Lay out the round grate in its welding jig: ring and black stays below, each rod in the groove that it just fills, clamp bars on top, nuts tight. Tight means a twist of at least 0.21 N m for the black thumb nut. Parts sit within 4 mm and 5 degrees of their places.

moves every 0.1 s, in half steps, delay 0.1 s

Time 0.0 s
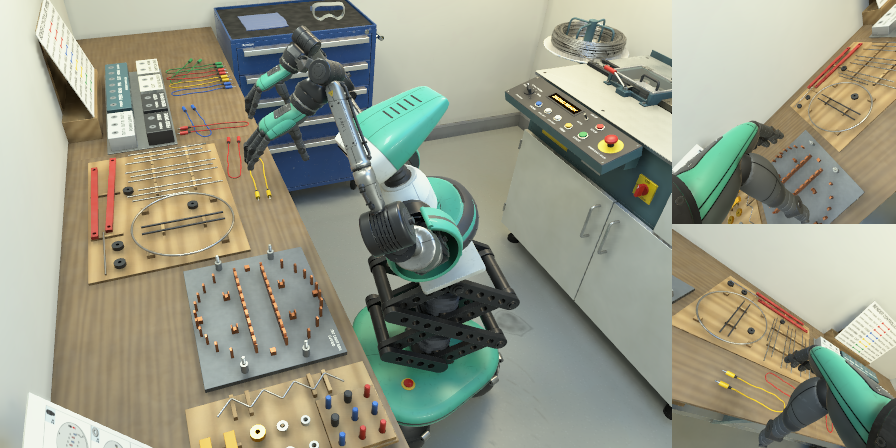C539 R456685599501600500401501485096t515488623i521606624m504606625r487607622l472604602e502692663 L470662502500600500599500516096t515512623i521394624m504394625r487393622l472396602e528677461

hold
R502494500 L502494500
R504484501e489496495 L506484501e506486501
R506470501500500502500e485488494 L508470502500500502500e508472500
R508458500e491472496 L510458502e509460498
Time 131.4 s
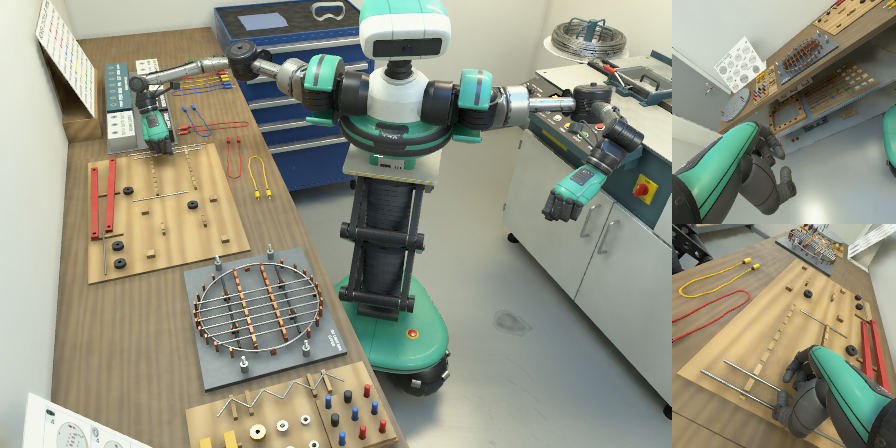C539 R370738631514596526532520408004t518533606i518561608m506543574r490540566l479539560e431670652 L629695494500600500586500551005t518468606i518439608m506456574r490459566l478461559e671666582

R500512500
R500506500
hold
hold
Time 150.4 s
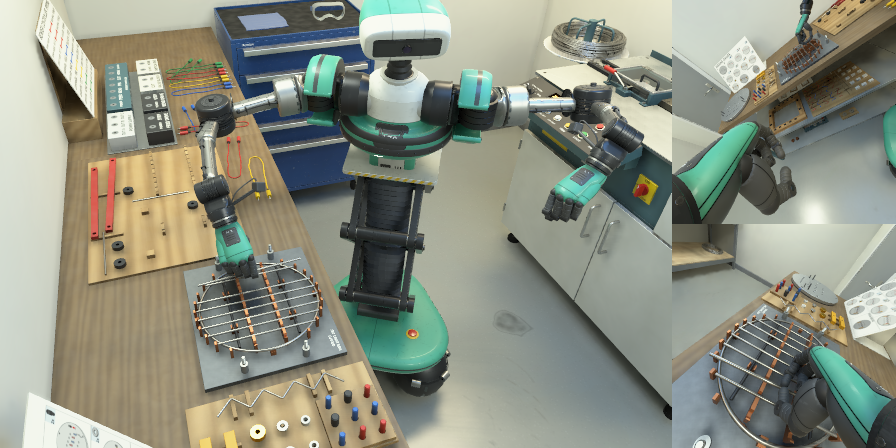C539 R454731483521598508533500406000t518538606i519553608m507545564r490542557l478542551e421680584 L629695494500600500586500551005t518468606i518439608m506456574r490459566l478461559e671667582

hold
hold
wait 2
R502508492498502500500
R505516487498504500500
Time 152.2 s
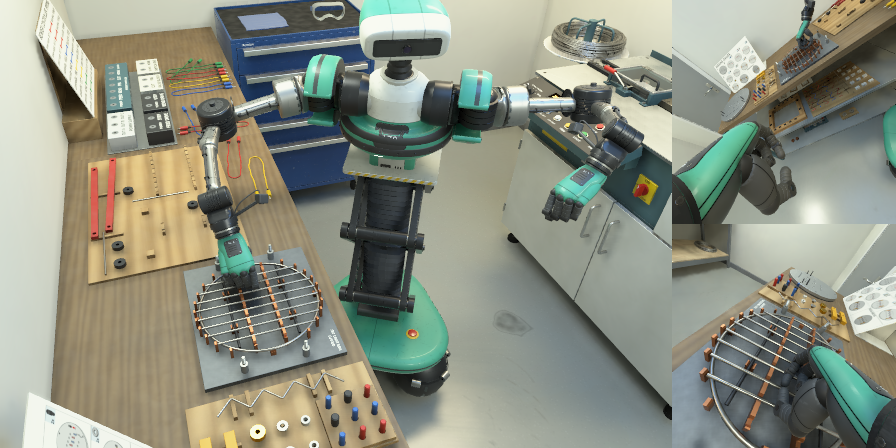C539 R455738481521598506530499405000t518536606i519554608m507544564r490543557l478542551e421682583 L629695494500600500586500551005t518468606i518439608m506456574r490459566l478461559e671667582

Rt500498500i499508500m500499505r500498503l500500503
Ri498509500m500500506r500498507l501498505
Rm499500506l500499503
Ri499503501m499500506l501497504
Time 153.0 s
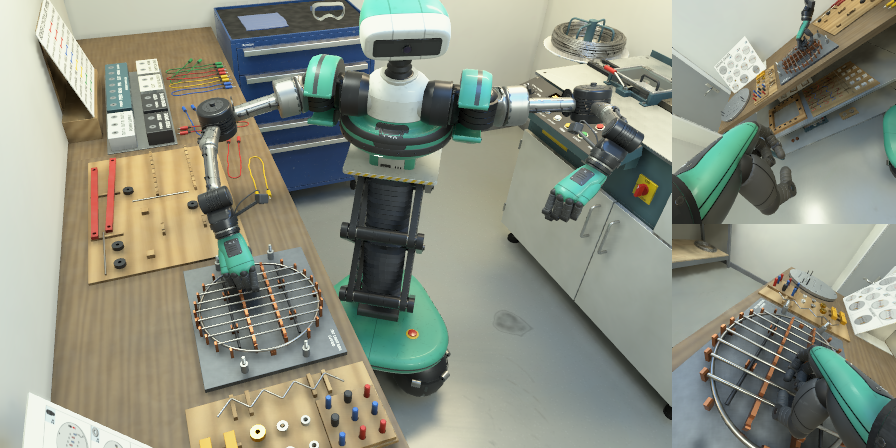C539 R455738481521598506530499405004t518533606i518563607m506543573r490540565l479538558e421682583 L629695494500600500586500551005t518468606i518439608m506456574r490459566l478461559e671667582

Rm500500501l500500501
R500496500i500499501
R500482500
R497458503500500502500i500498501
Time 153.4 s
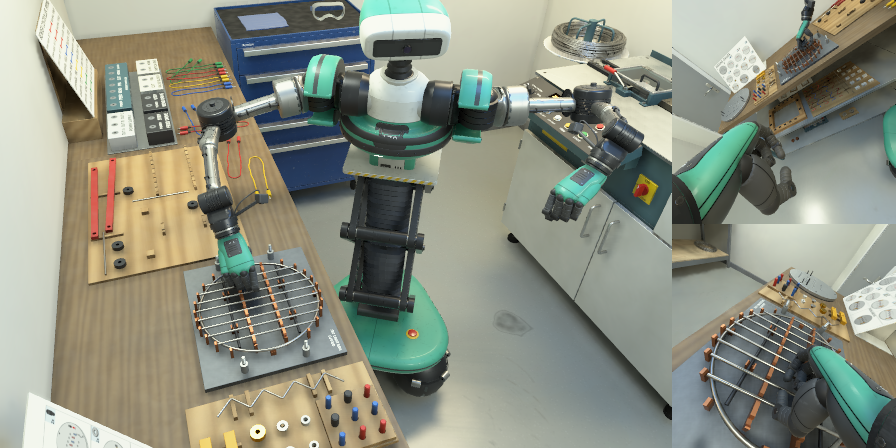C539 R455737481521598506530500405004t518533607i518563608m506543574r490540566l479539559e421682583 L629695494500600500586500551005t518468606i518439608m506456574r490459566l478461559e671667582

R489430514i500498500
R474424533499500504500i500499499
R452446559499498506500
R433474575499498506500t500500499
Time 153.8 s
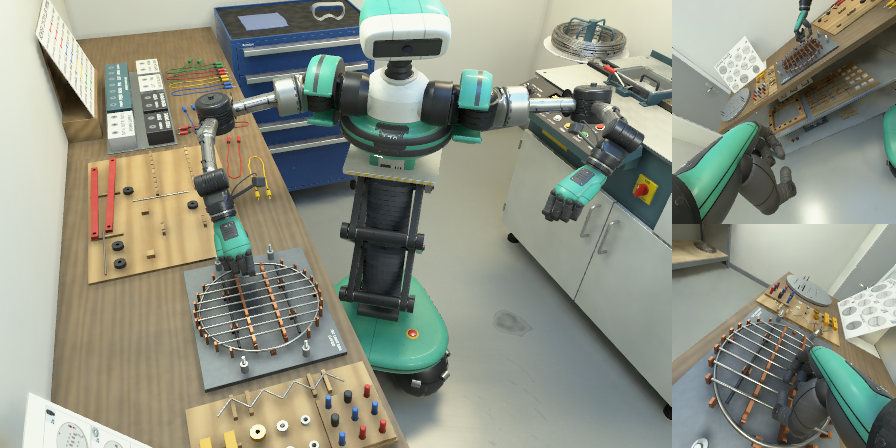C539 R452725484519598506530500405004t518533607i518561609m506543574r490540566l479539559e420679587 L629695494500600500586500551005t518468606i518439608m506456574r490459566l478461559e671667582

R428492582499498504500
R427500584501498504500
R427502584501498506500
R427500584499498506500
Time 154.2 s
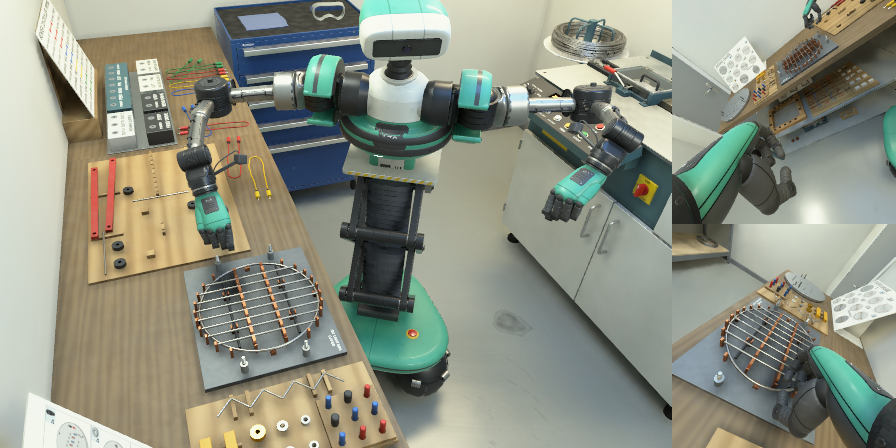C539 R437722501515599505531500405004t518534606i518561608m506543574r490540566l479539559e416675605 L629695494500600500586500551005t518468606i518439608m506456574r490459566l478461559e671667582

R427500584499498504500
R425500583499498504500
R425502583501498506500
R428500582501498506500e515490561
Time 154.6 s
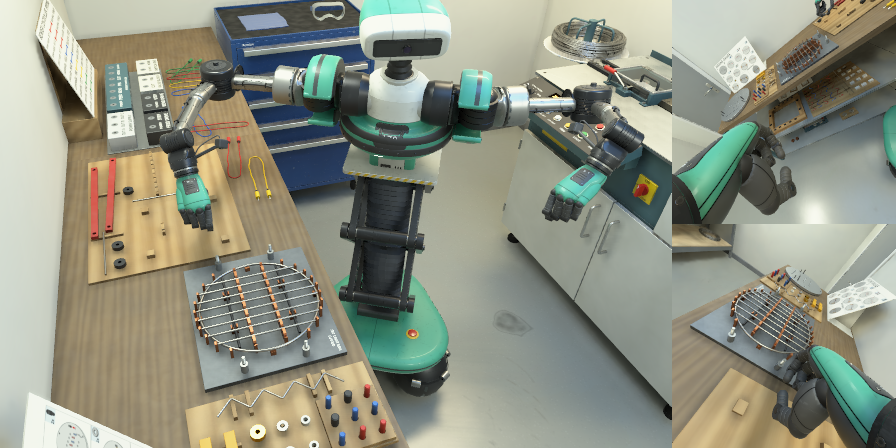C539 R419722521510599503532499405004t518534606i518561608m506543574r490540566l479539559e418668626 L629695494500600500586500551005t518468606i518439608m506456574r490459566l478461559e671667582

R428500582499498504500e516492553
R428500582499498504500
R427500584499498506500
R427500584499498506500
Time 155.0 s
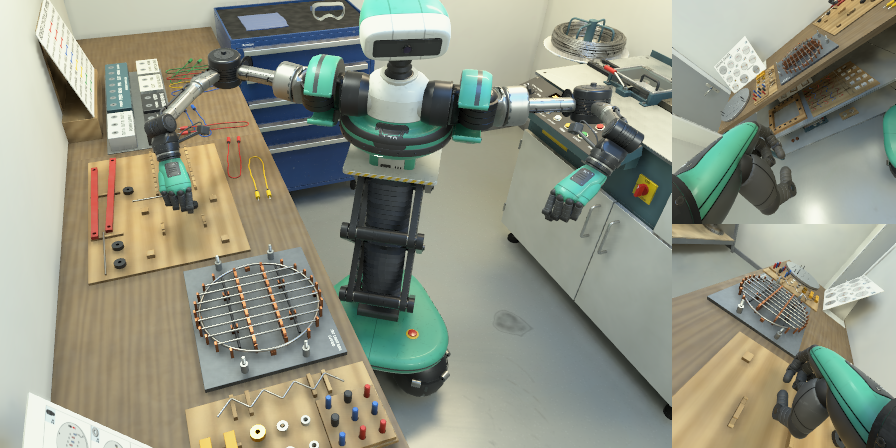C539 R403722539506600502534500406004t518533606i518561608m506543574r490540566l479539559e422666637 L629695494500600500586500551005t518468606i518439608m506456574r490459566l478461559e671667582

R428504582499498506500
R430512580
R433524575501498504500
R443532561499498506500
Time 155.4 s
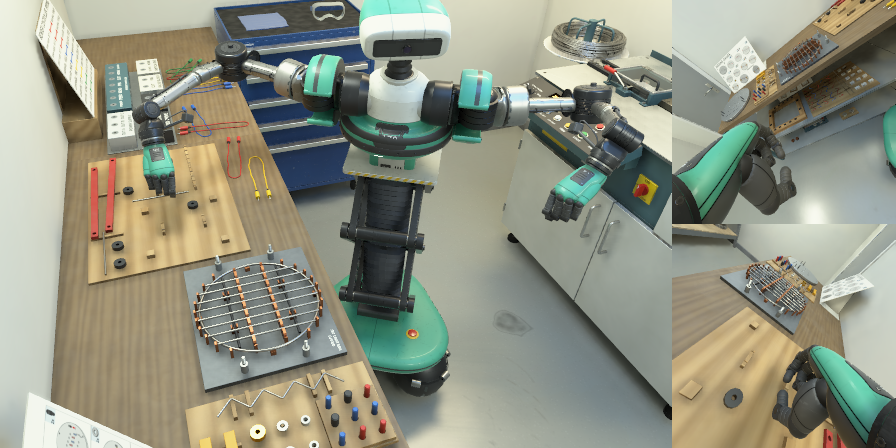C539 R388723556503600500535499406004t518533606i518561608m506543574r490540566l479539559e425665643 L629695494500600500586500551005t518468606i518439608m506456574r490459566l478461559e671667582

R461532544
R475526527
R486518515501500502500
R491510510
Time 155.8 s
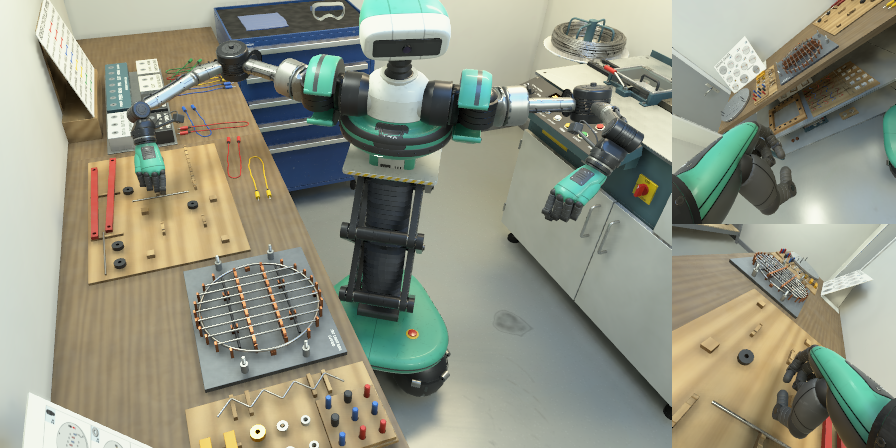C539 R380729564501600500536499407004t518533606i518561608m506543574r490540566l479539559e426666644 L629695494500600500586500551005t518468606i518439608m506456574r490459566l478461559e671667582

R494506507
R497504503
hold
hold
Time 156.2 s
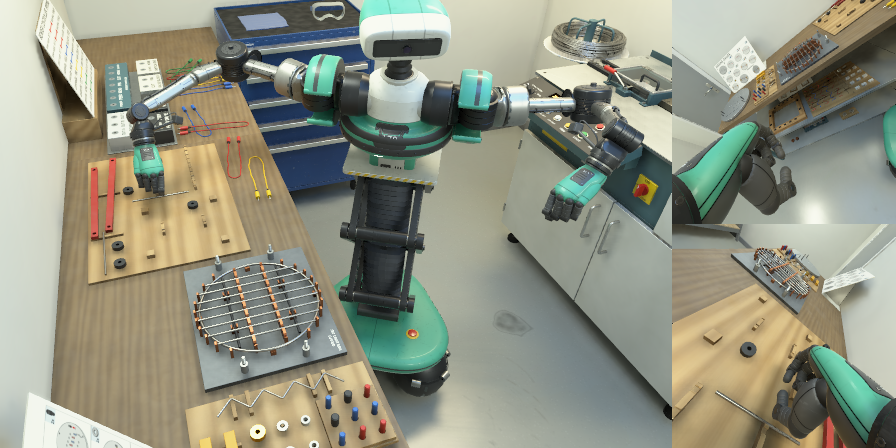C539 R379731566500600500536500407004t518533606i518561608m506543574r490540566l479539559e426666644 L629695494500600500586500551005t518468606i518439608m506456574r490459566l478461559e671667582

hold
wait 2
R499504512501500494500
R496510526505502487500
R493518537507502479500
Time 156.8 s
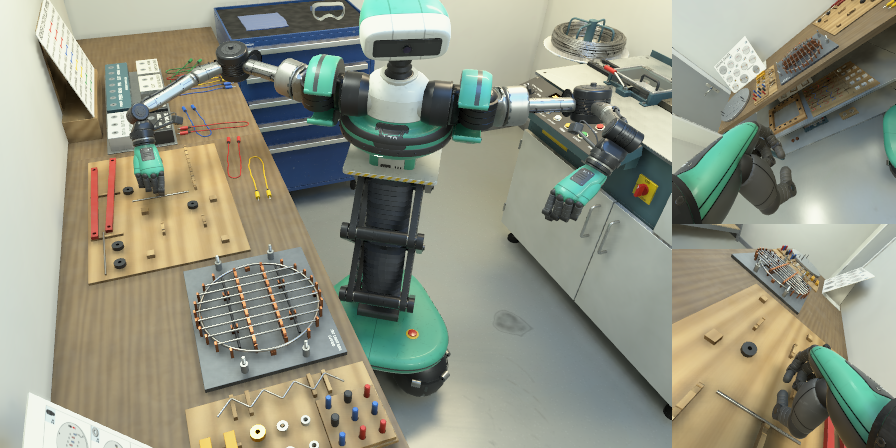C539 R379732568503600501535500406004t518533606i518561608m506543574r490540566l479539559e425667643 L629695494500600500586500551005t518468606i518439608m506456574r490459566l478461559e671667582

R492526543510504474500
R495530532509504478500
R498530516505502487500
R499522506501500494500
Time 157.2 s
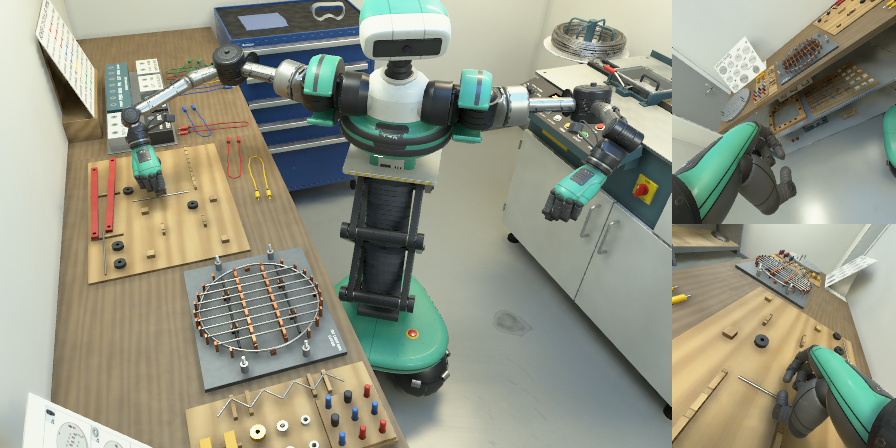C539 R378737575519598507533500406004t518533606i518561608m506543574r490540566l479539559e423668639 L629695494500600500586500551005t518468606i518439608m506456574r490459566l478461559e671667582

R500514502
R500508498
R500506500
hold
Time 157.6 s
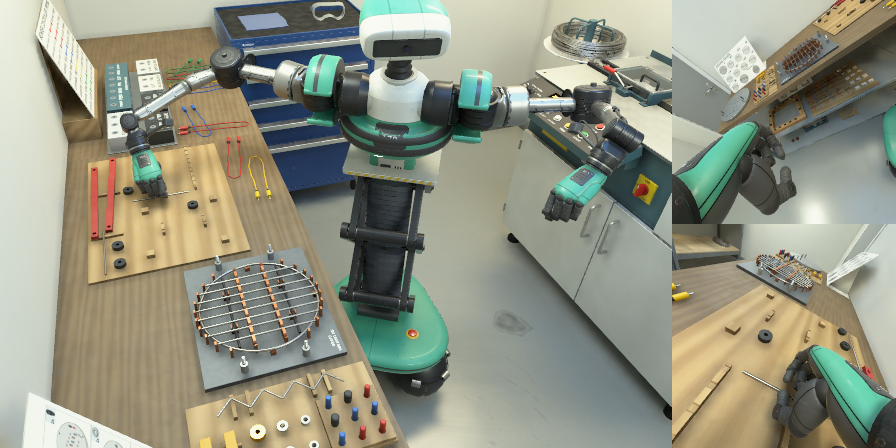C539 R378740575520598507533500406004t518533606i518561608m506543574r490540566l479539559e423669638 L629695494500600500586500551005t518468606i518439608m506456574r490459566l478461559e671667582

hold
R500500500
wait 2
R500504500
R500508500
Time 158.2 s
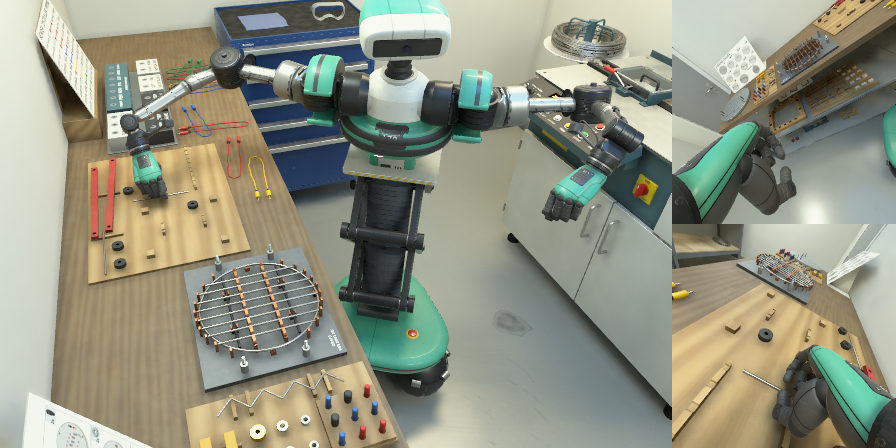C539 R378741576520598507533500406004t518533606i518561608m506543574r490540566l479539559e422669638 L629695494500600500586500551005t518468606i518439608m506456574r490459566l478461559e671667582

R500510500
R500510500
R500508500
hold
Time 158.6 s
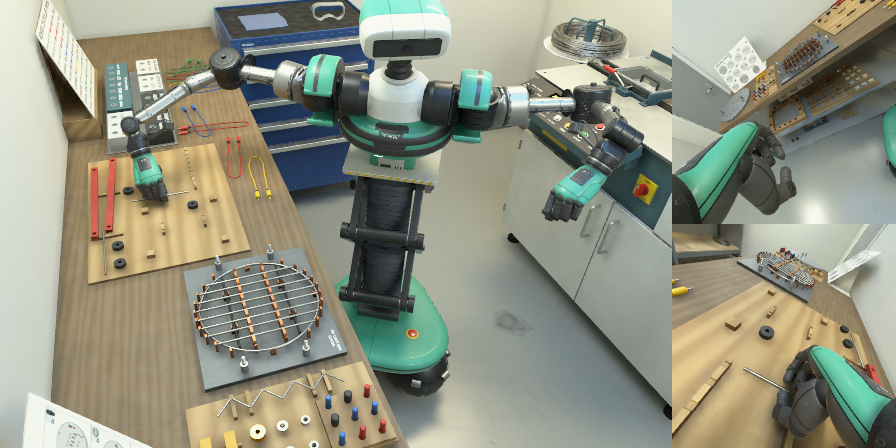C539 R378743575520598507533500406004t518533606i518561608m506543574r490540566l479539559e422669637 L629695494500600500586500551005t518468606i518439608m506456574r490459566l478461559e671667582

hold
Rt500501500i500498500
Rt500504500i501495500
hold
R502502500i501495500
Ri500495500
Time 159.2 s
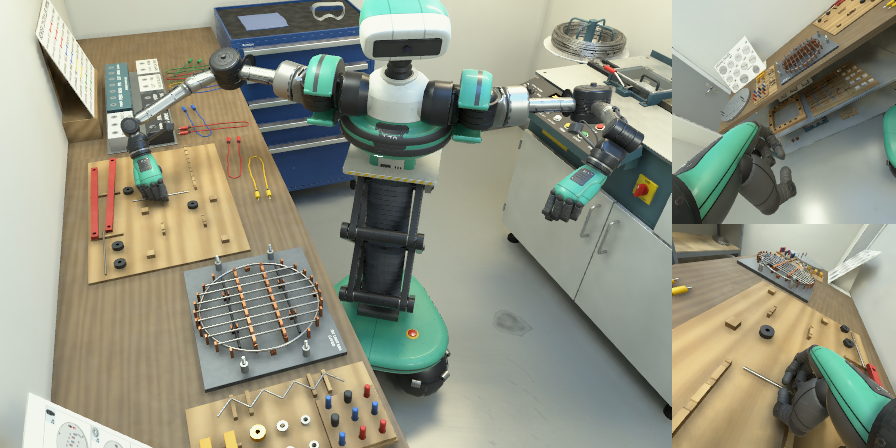C539 R378743575520598507533500406000t518537606i519556608m506543574r490540566l479539559e422669637 L629695494500600500586500551005t518468606i518439608m506456574r490459566l478461559e671667582

Ri500495500
Rt500502501
Rt500498500i500499500
R500504502t500501499i500498499m500500499r500500499l500501499
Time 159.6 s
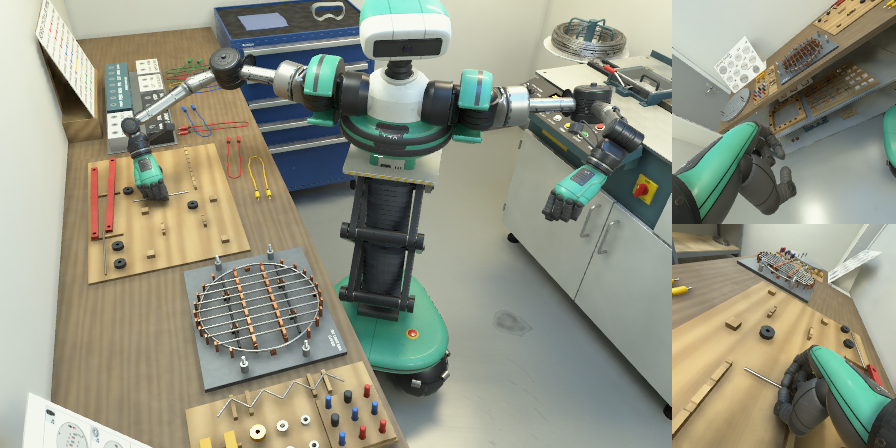C539 R379743575520598507533500406000t518538606i519553608m506543574r490540566l479539559e422669637 L629695494500600500586500551005t518468606i518439608m506456574r490459566l478461559e671667582

Rt500502498i501497498m500500497r500500497l501501498
R498502501l501500497
Rt500503499i500496499m500500497r500500497l501500497
Rm500500497r500500497
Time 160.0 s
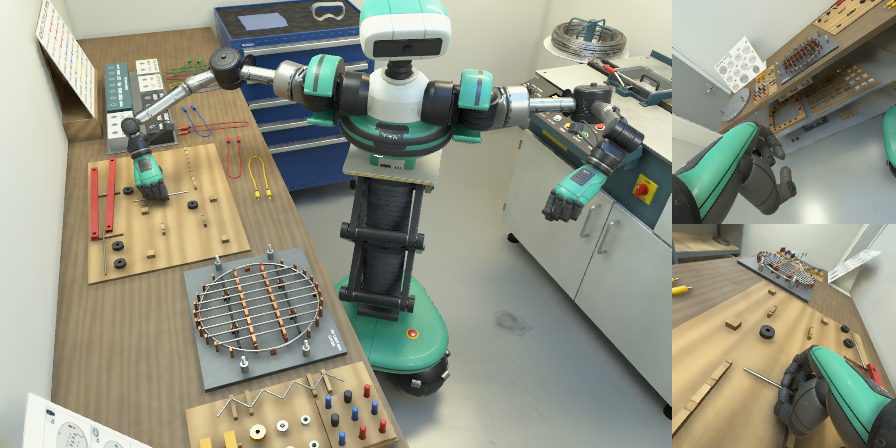C539 R378743575520598507533500406000t518537605i519553607m506543571r490540563l479539557e422669637 L629695494500600500586500551005t518468606i518439608m506456574r490459566l478461559e671667582

R500502500m500500497r500500497l500500498
Ri501497498m500500497r500500497l500500498
hold
Rt501504498m500500497r500501497l500501498
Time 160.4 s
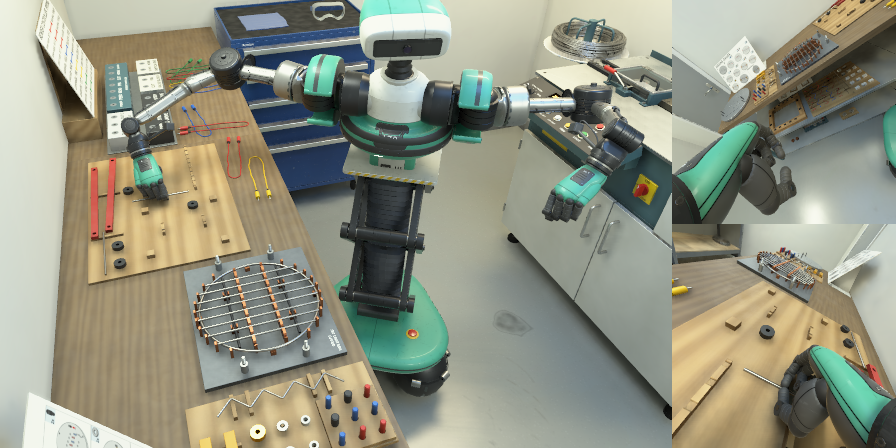C539 R378743575520598507533500406000t518537606i519552608m507543568r490540560l479539554e422669637 L629695494500600500586500551005t518468606i518439608m506456574r490459566l478461559e671667582

R500498500
R500486500
R500470498t500502499i500498499m500501498r499501499l500501499
R502440499m500501500r499501500l500501500
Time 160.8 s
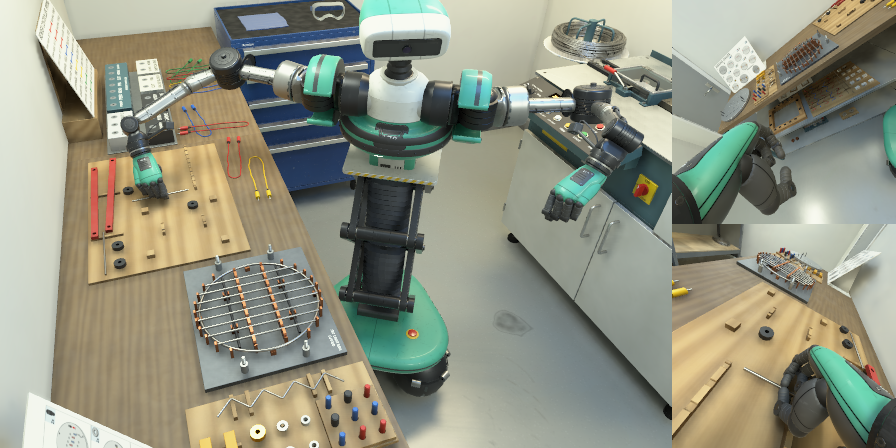C539 R378740575520598507533500406000t518537606i520552608m507544565r490541558l479540553e423669638 L629695494500600500586500551005t518468606i518439608m506456574r490459566l478461559e671667582

R506412493m500500501r500501501l500500501
R523414470m500500503r500500502
R542434442r500500502l501499502
R553464420502500499500
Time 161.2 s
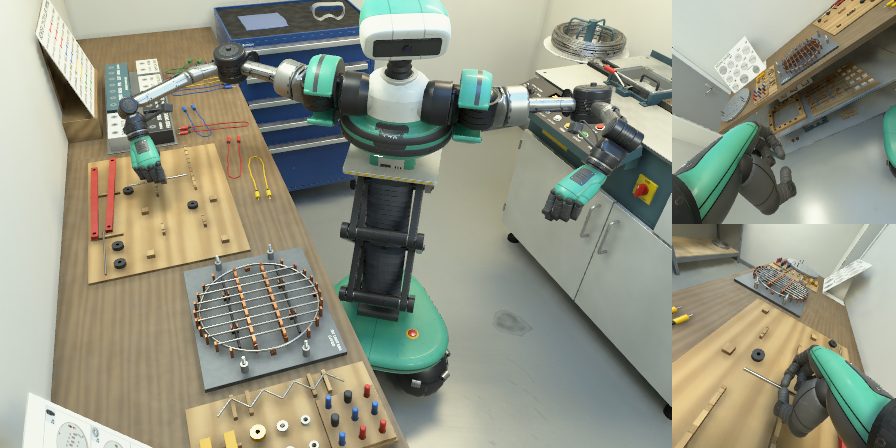C539 R382725571520598507533500406000t518537606i519552608m507544567r490542559l478540553e424666641 L629695494500600500586500551005t518468606i518439608m506456574r490459566l478461559e671667582

R560486409
R563498406
R565500406
R565500406
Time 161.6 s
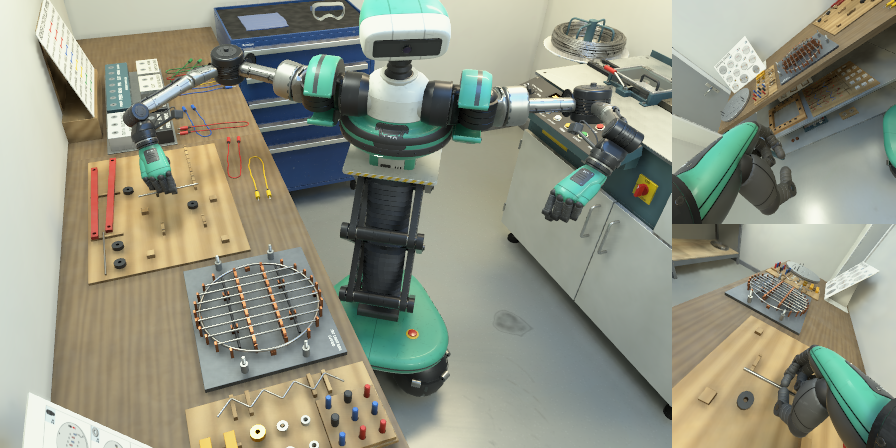C539 R394722552521598508533501406000t518537606i519552608m507544567r490542560l479540555e422666637 L629695494500600500586500551005t518468606i518439608m506456574r490459566l478461559e671667582

R565500406500500502500
R564500408t500503499i500497498l500501499
R564500408m500500499r500500499
R562500408m500500498r500501498l500501498
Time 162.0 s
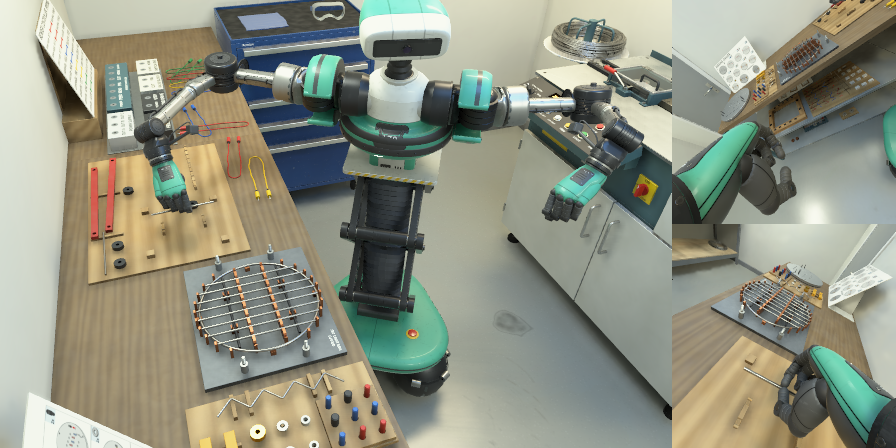C539 R408723532520598509533502406000t518537606i519552608m507544567r490542560l479540554e419668628 L629695494500600500586500551005t518468606i518439608m506456574r490459566l478461559e671667582

R563498406t501504499i501496498
R565498406m500500498
R564498408500500500500r500500499
R562500408r500500499l500500499
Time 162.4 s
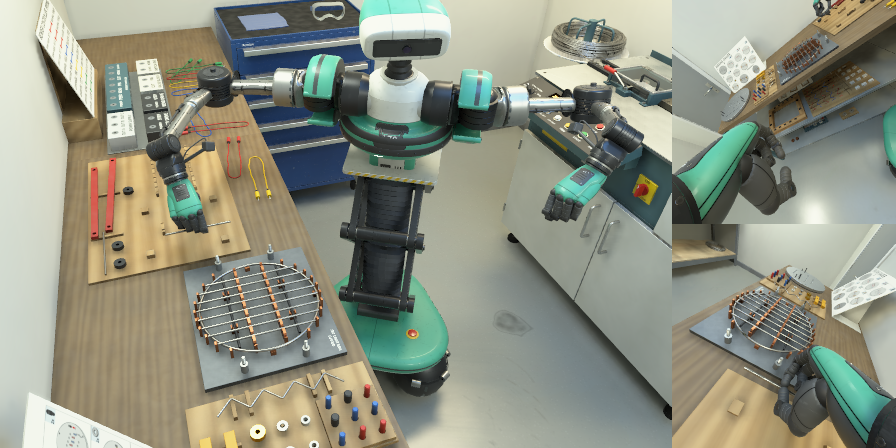C539 R422723512520598509533502406000t518538606i519552608m507544565r490542558l479541553e416673614 L629695494500600500586500551005t518468606i518439608m506456574r490459566l478461559e671667582

R565500406t500504498m500501499e505512417
R565500406
R562498408
R564500408
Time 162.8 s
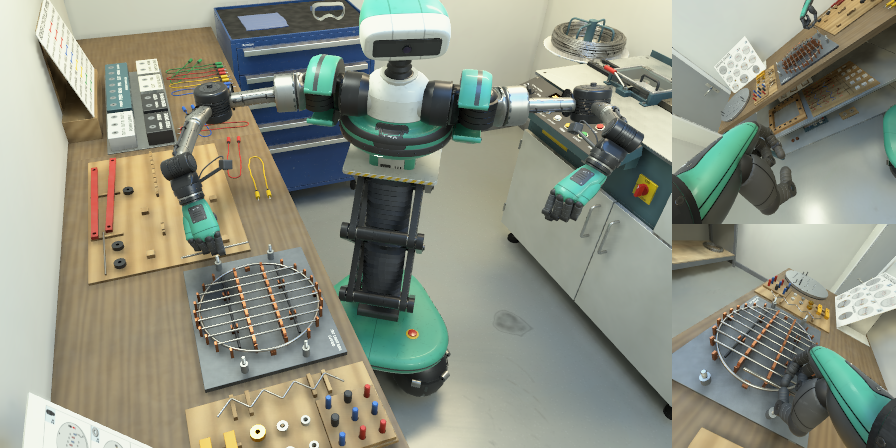C539 R438723489520598509534502406000t518538606i519552608m507545564r490542557l478541552e418677590 L629695494500600500586500551005t518468606i518439608m506456574r490459566l478461559e671666582

R564500408
R562500408
R562500408
R563500406500500500500
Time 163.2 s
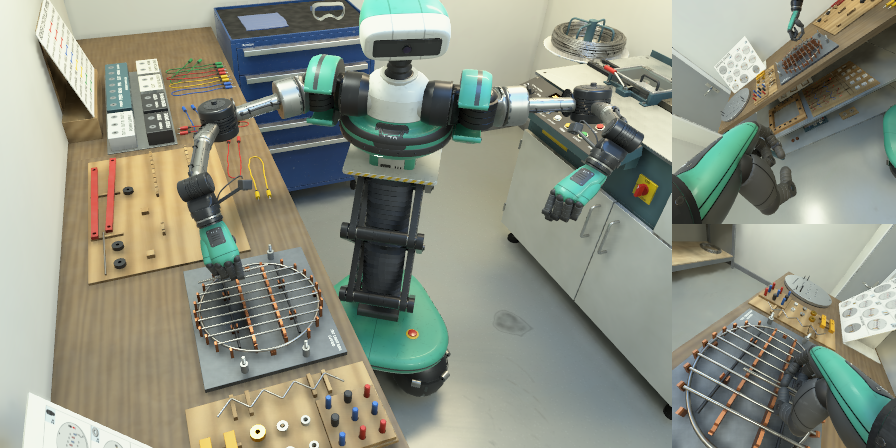C539 R452723469520597510534502406000t518538606i519552608m507545564r490542557l478541552e427679570 L629695494500600500586500551005t518468606i518439608m506456574r490459566l478461559e671667582

R562500408e569492407
R562500410
R557498413
R547500431500502502500
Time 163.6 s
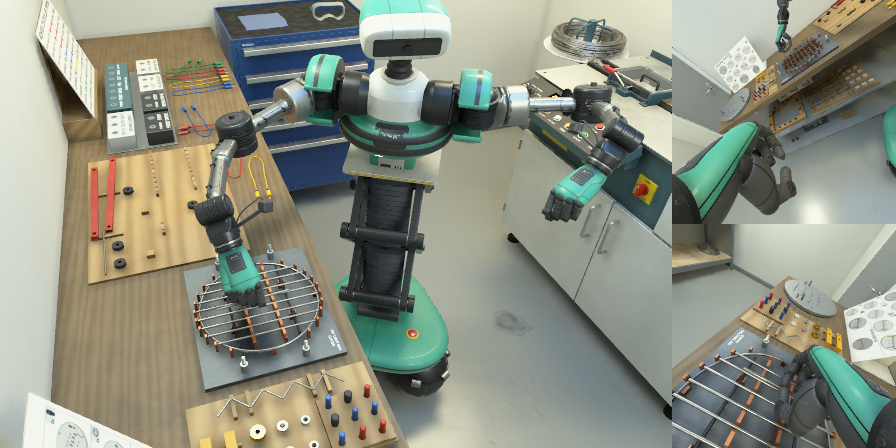C539 R464723452521597510534503406000t518538606i519552608m507545564r490542557l478541552e439677555 L629695494500600500586500551005t518468606i518439608m506456574r490459566l478461559e671666582

R532500450
R518500467
R511498480
R507498489t501503499r500501499
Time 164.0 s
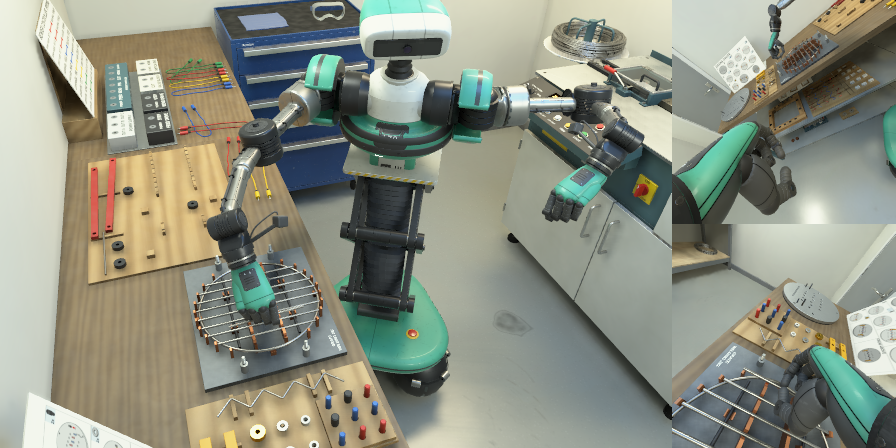C539 R471723442520597510533503406000t518538606i519552608m507545564r490542557l478541552e458676542 L629695494500600500586500551005t518468606i518439608m506456574r490459566l478461559e671666582

R504500493t500502499i500498498m500499501r499500500l500500501
Rm500499502r500500501
Rm500499503r500499502l501499502
Rr500499502l501499502
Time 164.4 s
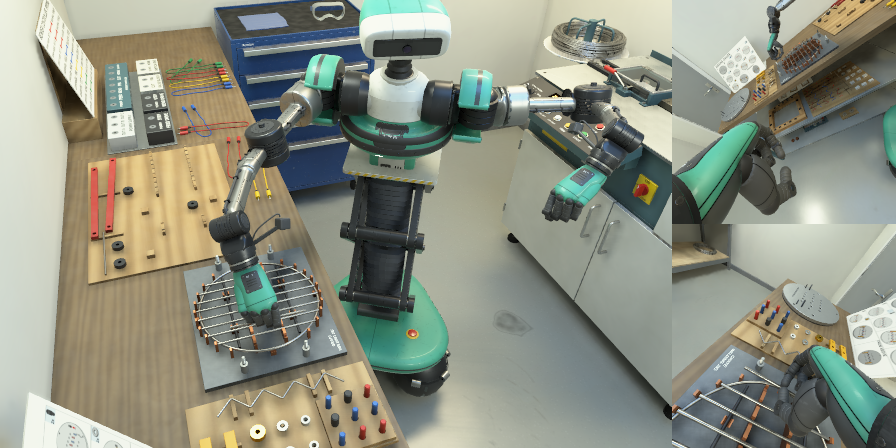C539 R471723441520597510533503406000t518538606i519553608m507544565r490542558l478541552e460675541 L629695494500600500586500551005t518468606i518439608m506456574r490459566l478461559e671666582

hold
hold
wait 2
R502510500e500522498 L500510500e498498501
R502528500e497558495 L500526500e495498505
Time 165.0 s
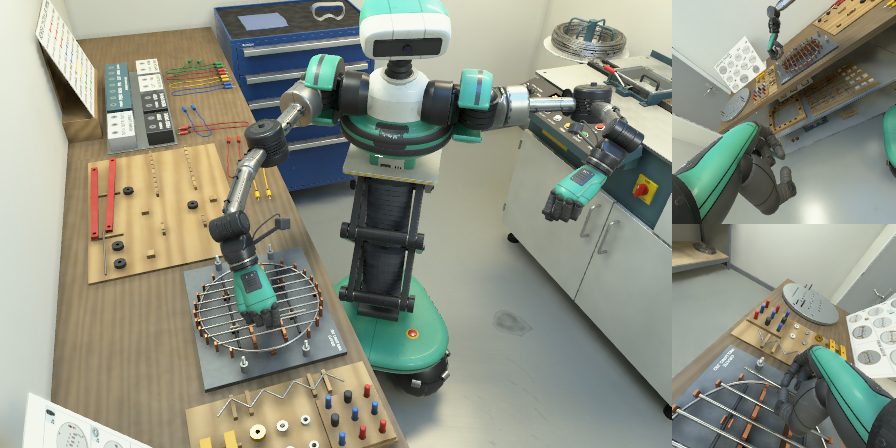C539 R471723441520598510533503406000t518538606i519553608m507544567r490541559l479540554e460675541 L629695494500600500586500551005t518468606i518439608m506456574r490459566l478461559e671666582

R500542500502500500500e495580495 L500538498e494500507
R497538497e493584494 L500536498e492508506
R499518498e497570495 L500522500e493510504
R498500501498500501500e505542497 L500504502e497502505
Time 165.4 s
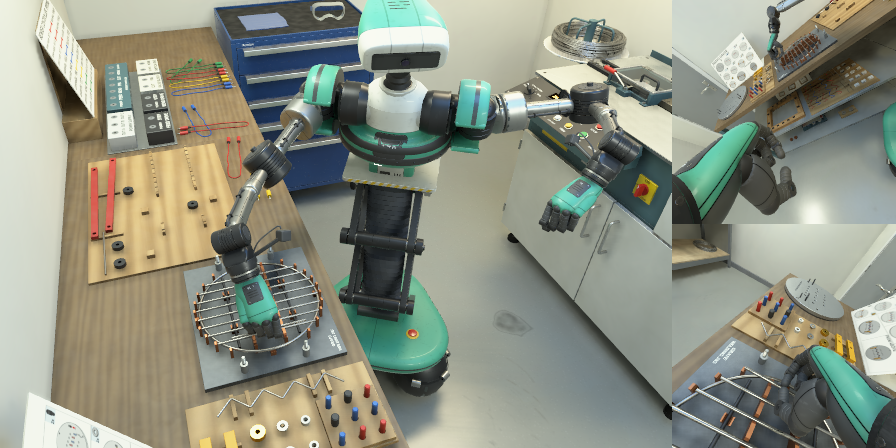C539 R471732441520597511533504406000t518538606i519553608m507544567r490541559l479540554e459690540 L629703494500600500586500551005t518468606i518439608m506456574r490459566l478461559e670667583

Re509512498 L501494504
hold
hold
hold
